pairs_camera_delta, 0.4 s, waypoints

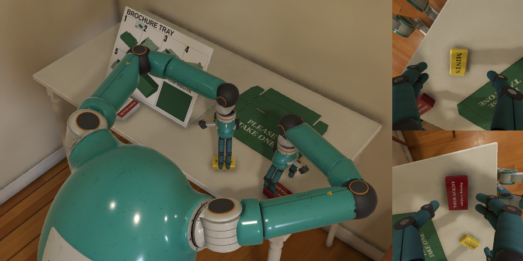R 262 155 1669, 0 71 70, -75 47 -47, 69, tips 0 -44 146, 12 42 147, -12 42 147. L 91 62 1767, 0 71 71, 4 -71 71, 114, tips 0 66 146, 12 -65 147, -12 -65 147. Base. Camera 1369, 0 -71 -70

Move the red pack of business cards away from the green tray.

R: position x=+0 y=+40 z=+41 rotation rx=+0.1 ry=+0.3 rz=+0.2 grip=+1 thumb thumb_x=+0 thumb_y=+0 thumb_z=+0 index index_x=+0 index_y=+0 index_z=+0 middle middle_x=+0 middle_y=+0 middle_z=+0 | L: position x=+0 y=+41 z=+44 grip=-26 thumb thumb_x=+0 thumb_y=-11 thumb_z=+0 index index_x=+0 index_y=+17 index_z=+0 middle middle_x=+0 middle_y=+17 middle_z=+0 | base forward=+0 left=+0 turn_left=+0.0
